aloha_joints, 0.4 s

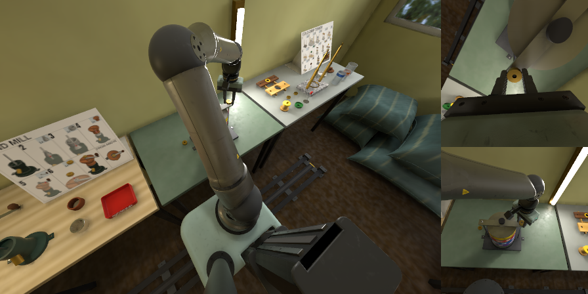R joints -12 33 -60 102 32 63 166, 456 -263 234, 0 0 -100, 71 70 0, 29. Torso joints 473. Camera -10 111 731, 45 -31 -84, -57 -82 0
[-0.207, 0.578, -1.043, 1.789, 0.559, 1.107, 2.904, 0.26, 0.473]

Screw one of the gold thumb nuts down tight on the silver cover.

[-0.184, 0.559, -1.003, 1.790, 0.530, 1.092, 2.766, 0.35, 0.473]
